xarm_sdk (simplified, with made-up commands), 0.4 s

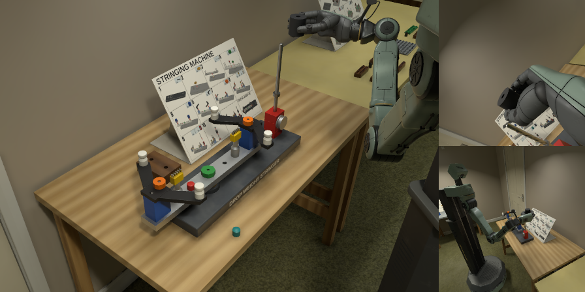R 638 99 407, -13 99 -2, 99 13 -7, 40, tips 14 27 148, 27 85 150, 5 87 150, -16 74 145. Base. Camera -584 579 895, 79 -15 -59, -19 -98 1
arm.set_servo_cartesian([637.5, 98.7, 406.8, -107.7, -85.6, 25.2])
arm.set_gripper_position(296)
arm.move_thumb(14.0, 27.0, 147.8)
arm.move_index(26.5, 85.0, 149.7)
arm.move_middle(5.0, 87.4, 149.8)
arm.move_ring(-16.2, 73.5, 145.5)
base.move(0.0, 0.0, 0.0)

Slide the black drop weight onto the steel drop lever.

arm.set_servo_cartesian([628.1, 111.5, 407.8, -107.9, -85.6, 25.4])
arm.set_gripper_position(186)
arm.move_thumb(21.4, 60.9, 137.4)
arm.move_index(26.4, 62.1, 143.1)
arm.move_middle(5.1, 73.7, 146.0)
